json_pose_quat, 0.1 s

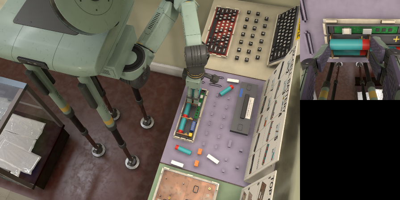R 494 -8 883, 0 0 -100, 0 -100 0, 64. Camera 655 -615 1991, -26 41 -87, 94 32 -12
{"arm": {"position": [0.494, -0.008, 0.883], "rotation": [0.001, -1.000, -0.001, -0.001], "gripper": 0.064}}

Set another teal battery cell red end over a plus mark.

{"arm": {"position": [0.493, -0.008, 0.879], "gripper": 0.058}}
